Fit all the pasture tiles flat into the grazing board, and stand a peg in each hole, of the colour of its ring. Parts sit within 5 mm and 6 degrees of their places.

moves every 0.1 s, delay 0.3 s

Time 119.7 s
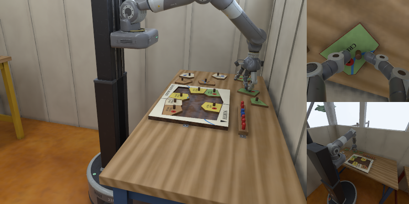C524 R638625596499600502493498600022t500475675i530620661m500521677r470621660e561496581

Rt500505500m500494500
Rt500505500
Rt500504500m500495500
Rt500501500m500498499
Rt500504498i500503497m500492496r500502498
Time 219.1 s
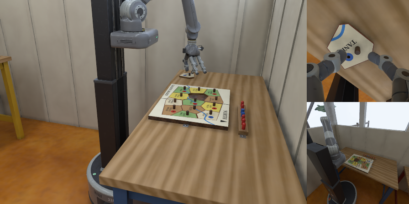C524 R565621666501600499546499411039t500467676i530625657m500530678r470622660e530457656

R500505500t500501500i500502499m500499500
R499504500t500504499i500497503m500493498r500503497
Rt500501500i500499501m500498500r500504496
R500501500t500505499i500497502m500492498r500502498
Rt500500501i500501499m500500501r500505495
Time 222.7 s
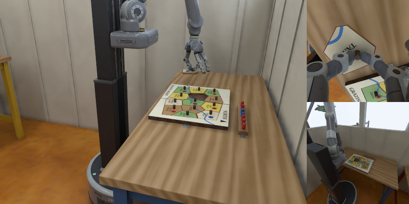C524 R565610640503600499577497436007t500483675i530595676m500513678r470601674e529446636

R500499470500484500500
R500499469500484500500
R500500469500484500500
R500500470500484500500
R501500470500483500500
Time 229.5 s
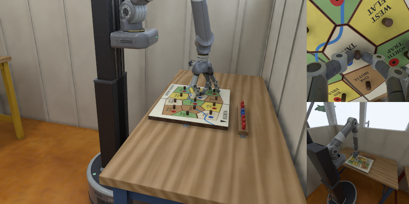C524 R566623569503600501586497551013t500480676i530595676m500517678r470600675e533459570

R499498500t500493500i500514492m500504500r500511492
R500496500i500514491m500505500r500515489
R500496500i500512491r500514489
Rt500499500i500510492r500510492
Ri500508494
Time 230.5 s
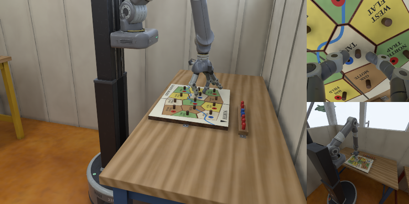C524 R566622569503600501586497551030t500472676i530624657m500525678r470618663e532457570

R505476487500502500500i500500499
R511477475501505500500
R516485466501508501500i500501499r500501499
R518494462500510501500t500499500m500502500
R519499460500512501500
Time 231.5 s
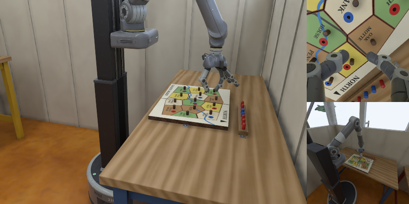C524 R577610546502600501595498532033t500471676i530625656m500527678r470625657e523457560

R519499458499513500500t500497500
R520499459500513500500t500496500m500504500
R519500460500513499500m500503500
R518501461499512499500m500503500
R518504460499510500500
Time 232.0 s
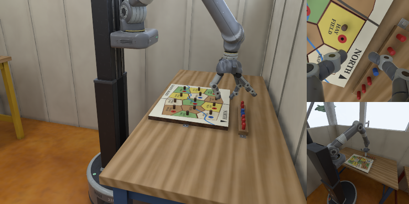C524 R588610522501600501600499507041t500467676i530625657m500531678r470625657e526468552

R518508462499508500500t500499500
R514509471499506500500
R508506482500504499500
R504502492499502499500
R501501498
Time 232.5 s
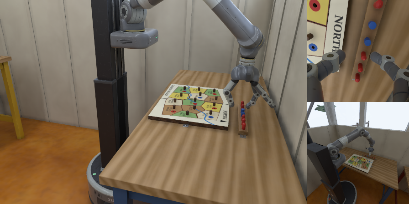C524 R599612499501600501599499485047t500464676i530625657m500534678r470625657e532484545

hold
hold
R500503500
R500506500t500503500m500497500
R500509501i500499501m500494499r500499501
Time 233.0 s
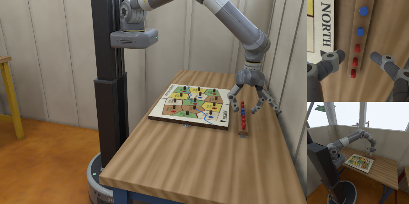C524 R601614494502600501598499481047t500464676i530625657m500535678r470625657e533490544

R500510501i500500501m500496500r500499500
R500510501t500501500m500499500r500499500
R500508500t500504499i500498502m500495499r500498501
R500506500t500503500i500499500m500497500r500502499
R500506499t500505500m500495500
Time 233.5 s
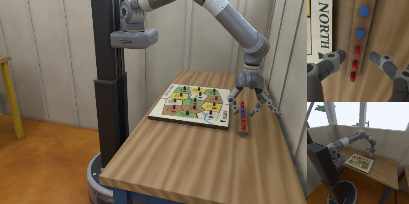C524 R601618494502600500598498481041t500466676i530625657m500530678r470624658e534492543

R500506499
R500505500t500501500m500499500
R500503500t500503499i500504496m500495498r500498502
Rt500502500i500505495m500499500r500499500
R500501500t500503500i500505496m500495499r500499501
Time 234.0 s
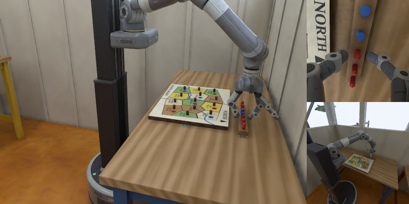C524 R601622494502600500598498481032t500470676i530620661m500526678r470626656e535495543

Rt500506499i500502499m500490498r500497503
Rt500500501i500505495m500502501r500503497
Ri500504496
Rt500502501m500500502r500503497
Rt500504500
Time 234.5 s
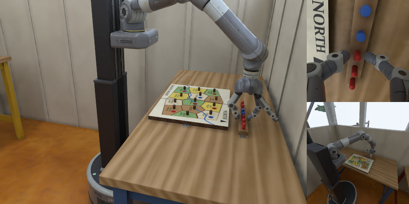C524 R601623494502600500598498481023t500474675i530621661m500521677r470622660e535495543

Rt500505500
Rt500505500m500494500
Rt500505500m500494500
Rt500505500m500494500
Rt500505500m500494500
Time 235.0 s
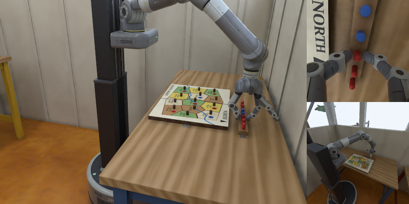C524 R601623494502600500598498481019t500477676i530624657m500519678r470625657e535495543

Rt500502499i500500501m500495498r500499501
Rt500506497i500495505m500488494r500494505
Rt500510495i500493506m500482491r500493506
Rt500511495i500491508r500492506
Rt500512496i500492507r500492506
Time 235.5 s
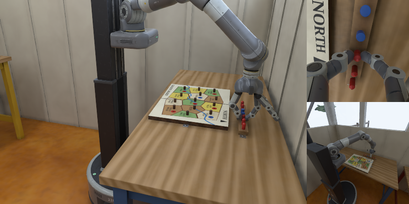C524 R601623494502600500598498481010t500481676i530625657m500515679r470625657e535495543

Rt500511496i500492506m500483493r500492506
Ri500492505r500492505
Rr500492505
R500498501i500499500r500492505
R500497501i500503498r500492505
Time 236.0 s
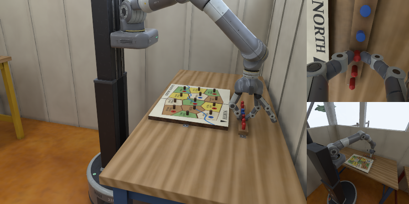C524 R601623494502600500598498481008t500482675i530614666m500513678r470613666e535495543

R500497500r500492505
R499497500r500492504
R499496500
R500495500
R500495500r500497501
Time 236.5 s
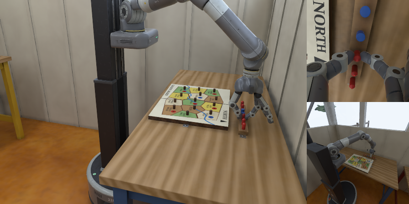C524 R601622494502600500598498481008t500482675i530604673m500513678r470602673e535495543

R500495500
R500494500
R500493500
R499492500
R499491500
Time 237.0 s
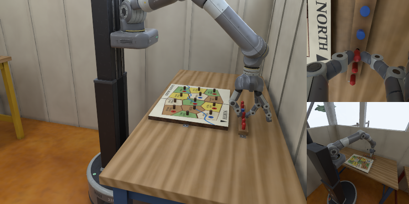C524 R601620494502600500598498481008t500482675i530605672m500513678r470595676e534493543

R500490501
R500490501
R500493501
hold
hold
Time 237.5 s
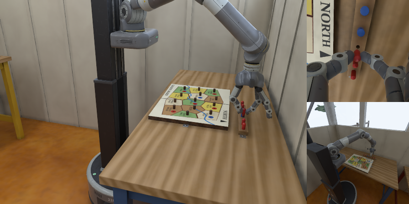C524 R601615494502600500598498481008t500482675i530605672m500513678r470594676e533489544

hold
hold
R494497509
R488495519500499500500
R481492530500497500500
R477493537500496500500e485466509
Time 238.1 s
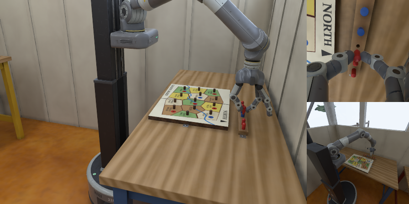C524 R601613495502600500598498481008t500482675i530605672m500513678r470594676e533488544

R476496540500496500500
R476498540501496500500
R476499540501495501500
R476500539500495501500
R476500540500495500500
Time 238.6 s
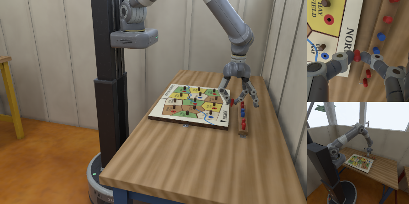C524 R590610511502600500599498486008t500482675i530605672m500513678r470594676e527472549

R476500540501495500500
R477499541501495501500
R478500541501494501500
R477500541501494501500
R476500541500495501500
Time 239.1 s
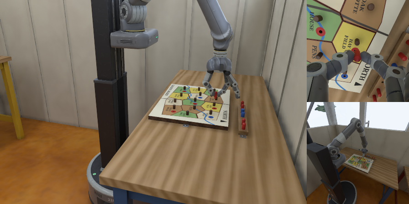C524 R577610534503600500600497496008t500482675i530605672m500513678r470594676e522459558

R476500540500495500500
R476500540501495500500
R476501539501495501500
R476502538501495501500
R476503540500496500500
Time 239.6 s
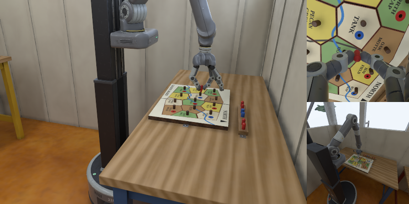C524 R563610557502600500600498507008t500482675i530605672m500513678r470594676e521450569

R477504538500497500500
R482504530501497501500
R489503518501498501500
R495502508
hold
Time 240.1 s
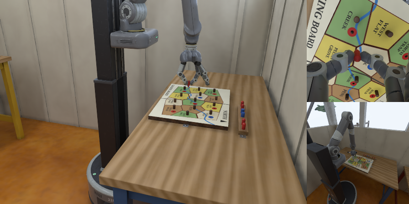C524 R550612579502600501599498515008t500482675i530605672m500513678r470594676e524445582

hold
hold
R499503500499499498500
R498506501499499496500
R499507501499500497500
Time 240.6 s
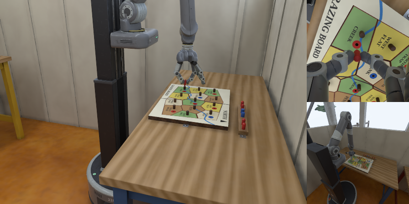C524 R547612584502600502599498517008t500482675i530605672m500513678r470594676e525445585

R499508500
R499509501
R500509501
R501507500
R500506500
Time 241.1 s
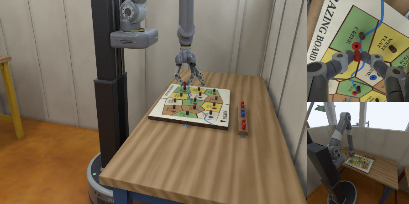C524 R546616584505600500598495518008t500482675i530605672m500513678r470594676e529447588

R500504500
R500502500
hold
hold
hold
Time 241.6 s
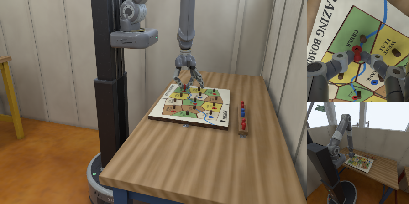C524 R546619585505600500598495517008t500482675i530605672m500513678r470594676e534450589

R500500499
R500501499
hold
R500502500
hold
R500501500
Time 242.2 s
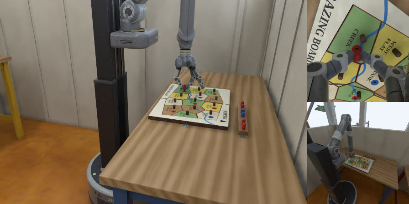C524 R546620584505600500598495517008t500482675i530605672m500513678r470594676e534451589

R500501500
R500502500
hold
R500501499
R499502499
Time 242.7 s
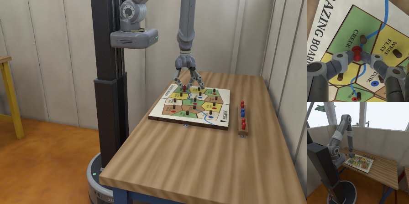C524 R546621584505600500598495518008t500482675i530605672m500513678r470594676e535452589

hold
R500502500
R500503500
hold
R500501500
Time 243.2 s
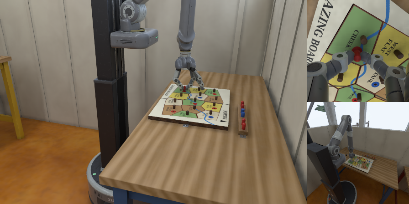C524 R546622584505600500598495517008t500482675i530605672m500513678r470594676e536452589

R500501500
R500502500
hold
hold
hold
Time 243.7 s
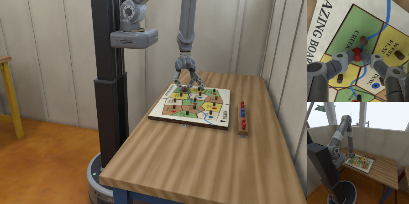C524 R546623584505600500598495517008t500482675i530605672m500513678r470594676e537453589

R500501500
R500502500
R500500500
hold
hold
hold
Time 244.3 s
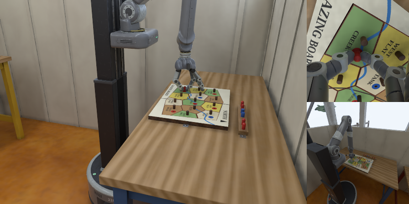C524 R546623584505600500598495517008t500482675i530605672m500513678r470594676e538454589

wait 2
Rt500509496m500484493
Rt500504498i500501499m500493497
Rt500499500i500501500m500501500
Rt500498500i500501500m500502500
Rt500497500m500503500
Rt500497500m500503500
Rt500497500i500501499m500503500r500502499
Rt500497500
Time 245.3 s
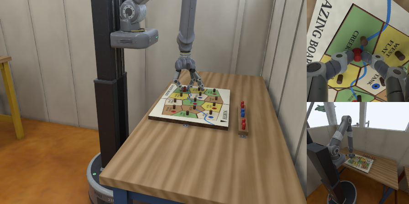C524 R546623584505600500598495517011t500481675i530605672m500515678r470594676e538454589

Rt500497500m500502500
Rt500493501i500507495m500505500r500514493
R500498500t500494501i500514490m500503500r500517491
R500497500t500489501i500513491m500507500r500516490
R499497500t500495500i500519486r500516489
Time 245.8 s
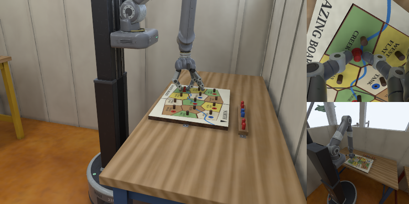C524 R546623584505600500598495517018t500477675i530602674m500519678r470596676e538454589

Rt500499500r500513490
Rt500502500i500510492
Ri500505496r500504497
Rt500502500i500504496r500504496
Rr500504496
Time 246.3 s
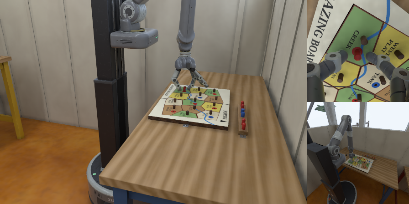C524 R546622584505600500598495518034t500469676i530618663m500526678r470621661e537453589

R500492499i500504497r500502498
R501481499i500503497
R505475490500501500500i500504496
R510475477500502500500i500502498
R515483465500503500500i500501499
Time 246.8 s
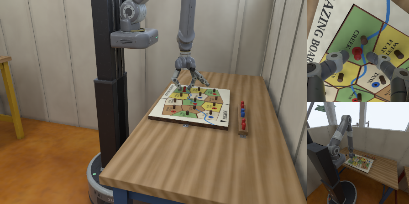C524 R546621584505600500598495517032t500471676i530621660m500526678r470625657e535452588

R518493458501504501500
R519498456501505501500
R520500456500505500500t500499500m500501500
R519500458500505500500
R518499458500505500500
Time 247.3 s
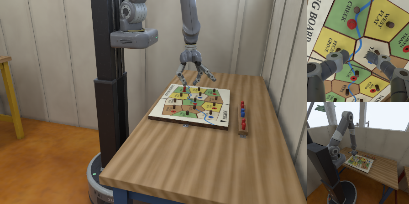C524 R553610570505600500599495513032t500471676i530625657m500527678r470625657e520445576

R519500456500505500500t500498500m500502500
R519501455500506500500m500501500
R520500455500506500500t500498500m500502500
R520499456500505500500
R519499456499505500500t500498500m500502500
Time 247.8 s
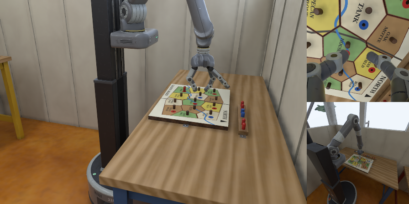C524 R563610546504600500600496503034t500470676i530625657m500528678r470625657e517452562

R518499456499506500500t500499500
R519500456500506500500t500497500m500503500
R520500457500505500500t500499500m500501500
R520500457499505500500t500497500m500503500
R519500458499505500500t500499500m500501500
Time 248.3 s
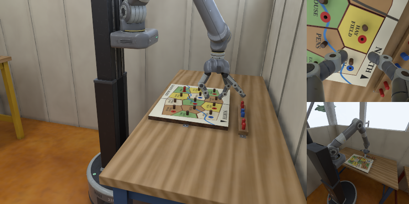C524 R574610520503600500600497492038t500468676i530625657m500530678r470625657e518462551

R520500458500505500500t500497500m500503500
R521501457500505500500
R520504457499504500500
R518507458499503499500
R515508466499503499500
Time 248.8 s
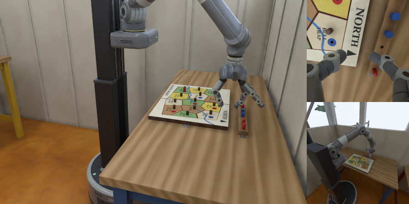C524 R586610496502600501598498482044t500466676i530625657m500533679r470625657e523477542

R511507476
R507504487
hold
R500499499
R500499499500501500500
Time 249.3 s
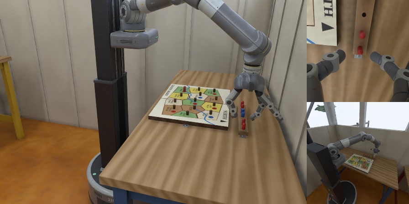C524 R595613476502600501597498476047t500464676i530625657m500534679r470625657e529498537

R500500500
hold
hold
R500503500
R500507500t500501500m500499500
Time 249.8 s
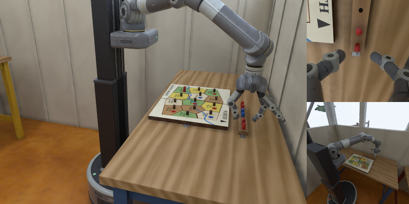C524 R595614475502600500597498475047t500464676i530625657m500534679r470625657e530500537

R500510500500499500500t500504499i500499501m500493498r500498502
R500510501t500504500i500501500m500496500r500500501
R500510501t500502499i500500501m500497499
R500509500t500505499i500496504m500493499r500497502
R500508500t500505500i500499500m500496500r500500499
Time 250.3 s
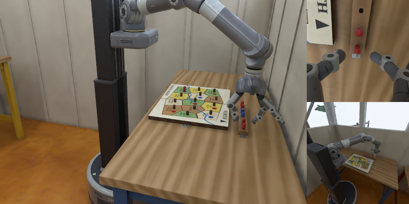C524 R595616475502600500597498476045t500465676i530625657m500533678r470625657e530502536

R500506500i500501499m500496501r500502498
R500505500t500503501
R501504500t500501500i500501500m500497499r500504496
R500504500t500506499i500495505m500490497r500501499
Rt500501500i500499500m500499500r500505496
